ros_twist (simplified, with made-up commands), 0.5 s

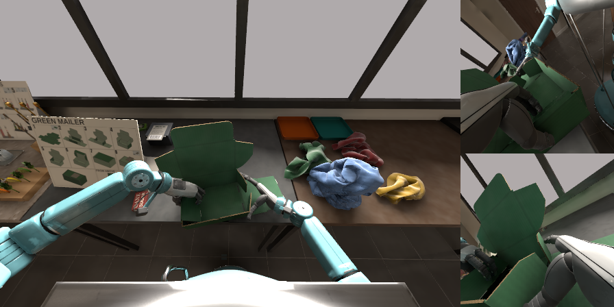R 392 -41 881, -13 97 -23, 99 14 5, 96, tips 14 -37 105, 24 135 106, 4 153 102. L 360 146 902, 1 -1 -100, -21 98 -1, 45, tips 14 -9 125, 21 -68 125, 4 -71 125. Base. Head 0 49. Camera 118 0 1453, 66 0 -75, 0 -100 0

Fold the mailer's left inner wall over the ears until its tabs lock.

right_twist: {linear: {x: 0.001, y: -0.004, z: 0.000}, angular: {x: 0.00, y: 0.00, z: -0.05}}
right_gripper: {position: 0.096}
right_thumb: {thumb_x: 0.000, thumb_y: 0.000, thumb_z: 0.000}
right_index: {index_x: 0.000, index_y: 0.000, index_z: 0.000}
right_middle: {middle_x: 0.000, middle_y: 0.000, middle_z: 0.000}
left_twist: {linear: {x: 0.000, y: 0.000, z: 0.000}, angular: {x: 0.00, y: 0.00, z: 0.00}}
left_gripper: {position: 0.035}
left_thumb: {thumb_x: 0.000, thumb_y: 0.011, thumb_z: 0.000}
left_index: {index_x: 0.000, index_y: -0.005, index_z: -0.001}
left_middle: {middle_x: 0.000, middle_y: -0.002, middle_z: 0.000}
cmd_vel: {linear: {x: 0.000, y: 0.000}, angular: {z: 0.000}}
head: {pan: 0.00, tilt: 0.00}
